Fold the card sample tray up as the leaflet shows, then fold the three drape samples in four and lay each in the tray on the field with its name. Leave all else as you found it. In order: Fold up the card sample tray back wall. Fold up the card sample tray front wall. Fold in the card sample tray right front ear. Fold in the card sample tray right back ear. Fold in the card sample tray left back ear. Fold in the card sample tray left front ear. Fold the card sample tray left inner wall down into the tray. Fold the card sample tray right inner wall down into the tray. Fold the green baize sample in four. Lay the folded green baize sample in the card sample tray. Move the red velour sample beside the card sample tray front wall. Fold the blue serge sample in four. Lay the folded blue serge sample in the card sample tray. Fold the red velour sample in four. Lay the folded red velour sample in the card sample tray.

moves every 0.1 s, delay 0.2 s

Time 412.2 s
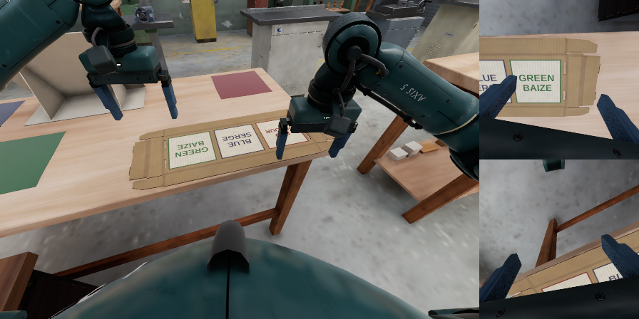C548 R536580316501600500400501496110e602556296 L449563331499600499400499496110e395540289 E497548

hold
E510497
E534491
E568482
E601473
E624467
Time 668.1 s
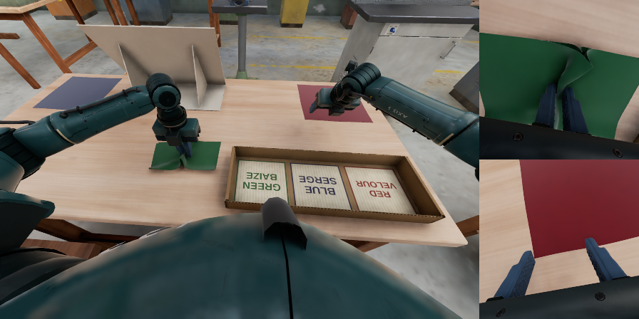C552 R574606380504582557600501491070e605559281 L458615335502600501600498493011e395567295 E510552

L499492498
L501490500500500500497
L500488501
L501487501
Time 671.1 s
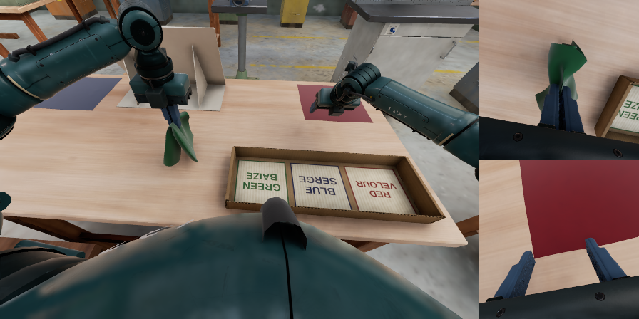C552 R574606380504582557600501491070e605559281 L458584335501600500600499493004e395549300 E510552

hold
hold
L507500493500500502500e504494504
L513501486500500505500e508489508
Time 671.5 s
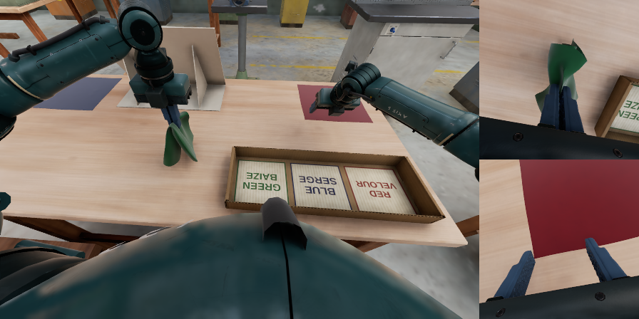C552 R574606380504582557600501491070e605559281 L458584335501600500600499493004e395549300 E510552

L517500483501500506500e511487510
L517500482501500506500e514487511
L517501482500501505500e514485511
Re500499500 L517502482500501505500e516485511
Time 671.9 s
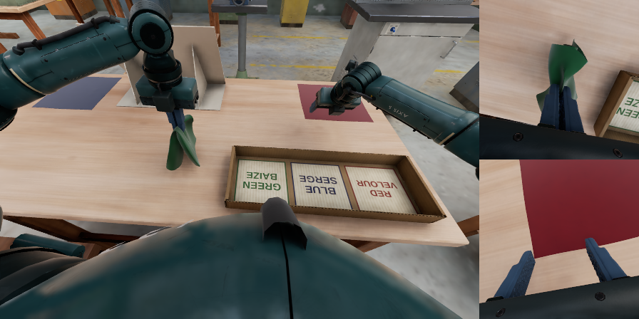C552 R574605380504582557600501491070e605559281 L462584330495600501600505493004e397544303 E510552

L516501483500500506500e517486511
L516501483500500506500e519484511
L516501482500500506500e522483511
L517501483500501506500e525481511
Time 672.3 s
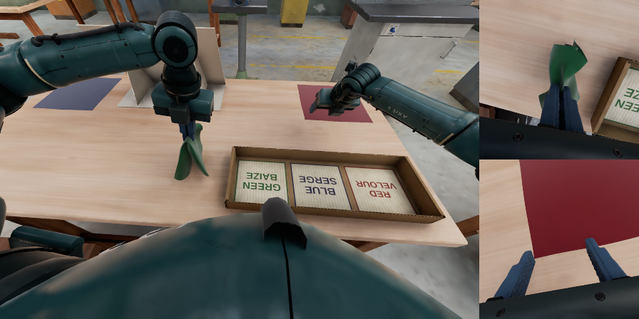C552 R574606380504582557600501491070e605559281 L469585323487599502599513492004e404539307 E510552

L519502487500500507500e528479511
L521503492501500508500e535479511
L522503495501500509500e539480510
L523502496501500509500e542481508
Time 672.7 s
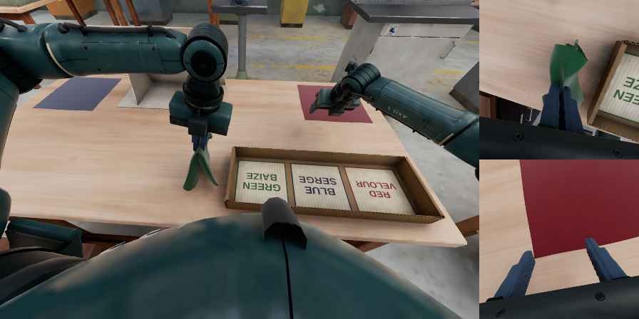C552 R574606380504582557600501491070e605559281 L477586316478597502597522492004e415531312 E510552

L523503495501500509500e545483506
L523503495501500509500e545484503
L523504496500500508500e542491502
L524506498500500506500e538499501
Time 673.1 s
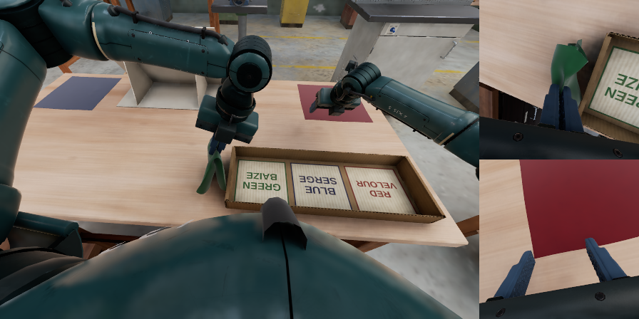C552 R574606380504582557600501491070e605559281 L486587314465594503593535492004e432523316 E510552

L523507498500500504500
L522507498501500504500e533500498
L522507498501500505500e535495495
L522508498501501504500e534498494
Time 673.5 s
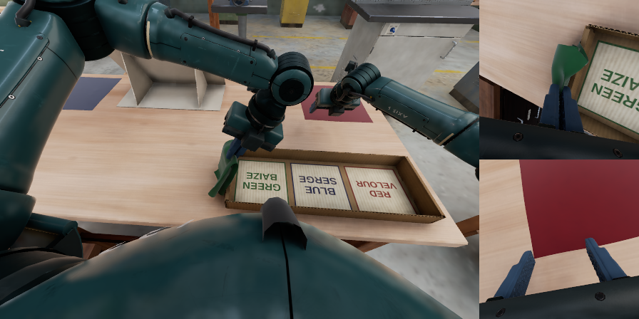C552 R574606380504582557600501491070e605559281 L496589313456590503589544492004e448522317 E510552

L520511498500501502500e527505496
L517513498500500501500
L510509499
hold
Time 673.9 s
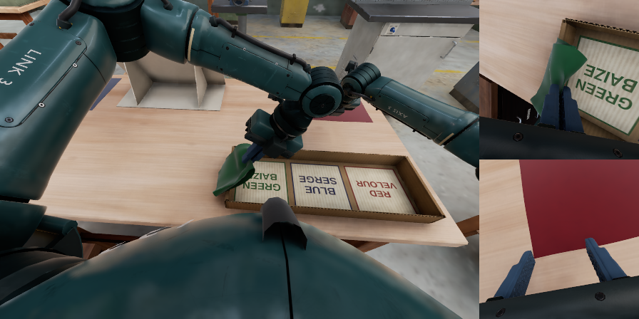C552 R574606380504582557600501491070e605559281 L505593312451587504587549492004e461521315 E510552

hold
hold
hold
hold
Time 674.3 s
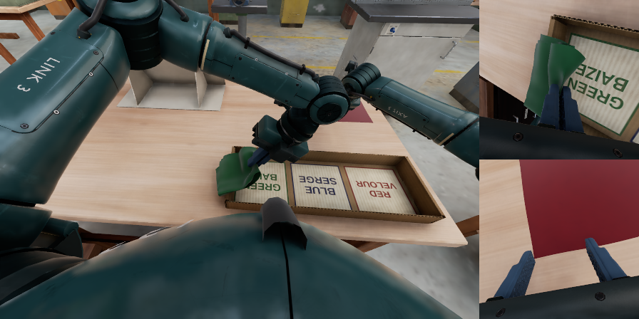C552 R574606380504582557600501491070e605559281 L508595312451587504587550493004e464523314 E510552

hold
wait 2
L506504501
L512509501
L514511501
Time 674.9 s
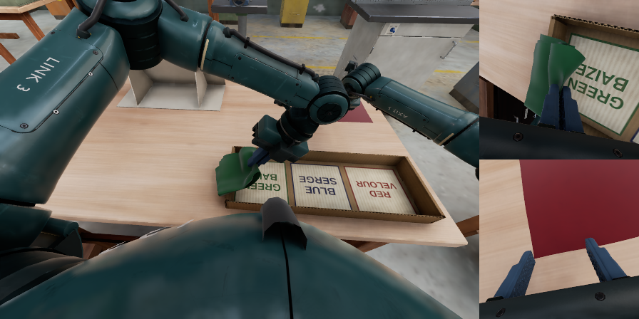C552 R574606380504582557600501491070e605559281 L508595312451587504587549493004e464523315 E510552

L514511501
L512511500
L511511500501501499500
L511510500
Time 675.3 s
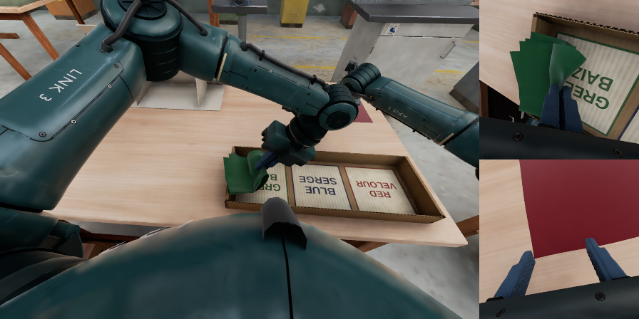C552 R574606380504582557600501491070e605559281 L514600312450587504586550493004e470527314 E510552

L511510500
L511511500
L510511500
L509508500
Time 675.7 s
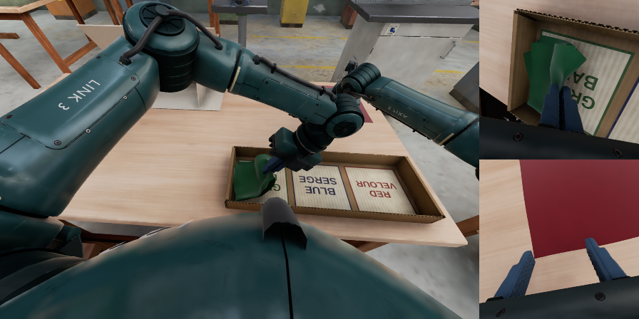C552 R574606380504582557600501491070e605559281 L518604313451587505587549492004e474531313 E510552

L508506499
L508505499
L508505500
L508505500
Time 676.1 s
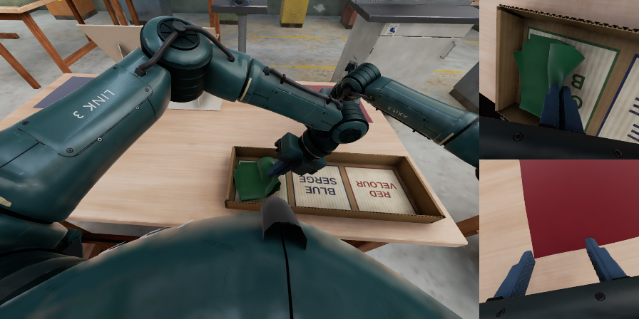C552 R574606380504582557600501491070e605559281 L522608312451587505587549492004e478534311 E510552

L508505499
hold
hold
hold
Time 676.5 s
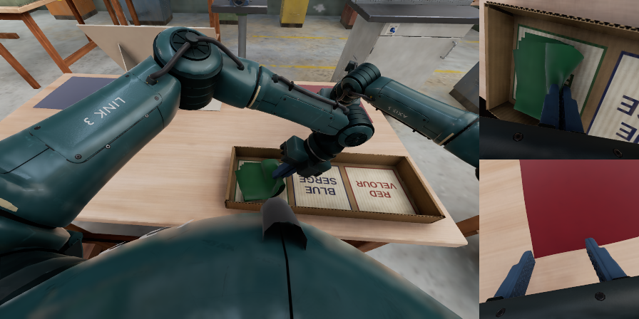C552 R574606380504582557600501491070e605559281 L525610312451587505587549492004e482536310 E510552

L503502501500499500500
L506505501
L507507500499499500500e508502495
L506506500e507502496
